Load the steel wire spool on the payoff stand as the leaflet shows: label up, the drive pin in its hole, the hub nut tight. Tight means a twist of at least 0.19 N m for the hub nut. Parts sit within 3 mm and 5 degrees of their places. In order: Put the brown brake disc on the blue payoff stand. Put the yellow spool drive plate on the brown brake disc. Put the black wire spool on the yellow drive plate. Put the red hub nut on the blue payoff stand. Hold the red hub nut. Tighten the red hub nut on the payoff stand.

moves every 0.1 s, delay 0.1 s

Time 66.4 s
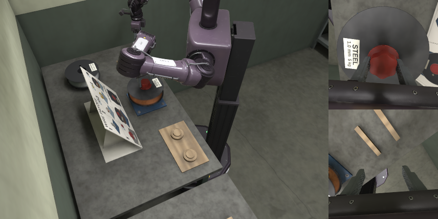C549 R463733589500600500517500598075e525639624 L474753513500600500402500479051e469655445

L501500499500552500500
L501500499500553500500e504490504
L501500499500553500500
L501500499500552500500
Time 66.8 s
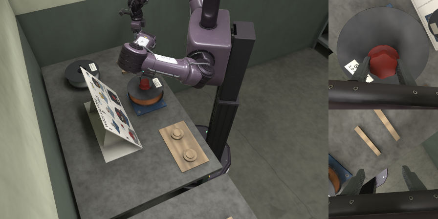C549 R463733589500600500517500598075e525639624 L474753513500600500417500556051e470651446

L501500499500552500500e504490505
L501499499500553500500
L501499499500553500500
L501499499500553500500e505490505
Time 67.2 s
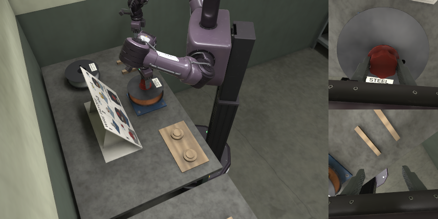C549 R463733589500600500517500598075e525639624 L474753513500600500483500598051e472647448

L500499499500553500500
L500499500500553500500e506489507
L500499500500553500500
L500499500500552500500e506489507
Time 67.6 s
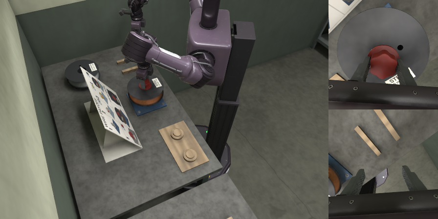C549 R463733589500600500517500598075e525639624 L474753513500600500551500586051e475642450

L501499500500552500500
L501499500500553500500
L501499500500553500500e508489508
L501499500500553500500
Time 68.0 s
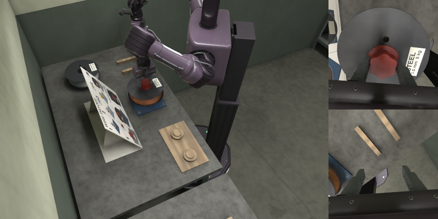C549 R463733589500600500517500598075e525639624 L474753513500600500597500523051e478637453

L501499500500553500500
L501499500500553500500e508489510
L501499500500552500500
L501499500500552500500
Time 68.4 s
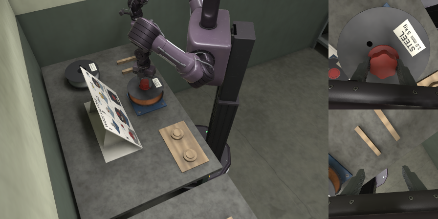C549 R463733589500600500517500598075e525639624 L474753513500600500578500438051e482632457

L501499500500553500500e510490510
L501499500500553500500
L501498500500553500500
L501498500500549500500
